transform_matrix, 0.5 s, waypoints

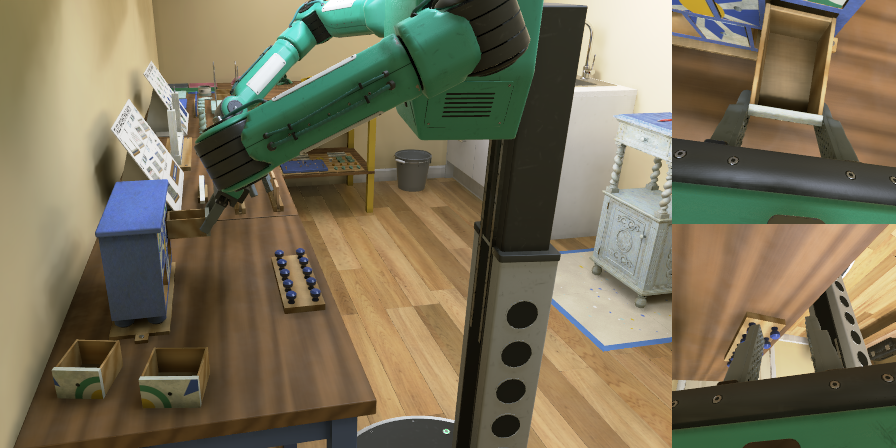R 424 -317 133, -34 37 -86, -73 -69 -1, 41. L 536 -122 129, 54 8 -84, 15 -99 0, 58. Base. Camera 343 1092 625, -7 -92 -39, -100 7 1
right matrix: 0.597 -0.726 -0.342 0.424 -0.625 -0.688 0.369 -0.317 -0.503 -0.006 -0.864 0.133; gripper: 0.041
left matrix: 0.828 0.146 0.542 0.536 0.122 -0.989 0.081 -0.122 0.548 -0.001 -0.837 0.129; gripper: 0.058
base: 0.000 0.000 0.000

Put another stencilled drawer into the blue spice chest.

right matrix: 0.597 -0.726 -0.342 0.424 -0.625 -0.688 0.368 -0.317 -0.503 -0.005 -0.864 0.133
left matrix: 0.828 0.147 0.542 0.548 0.122 -0.989 0.081 -0.120 0.548 0.000 -0.837 0.130; gripper: 0.048
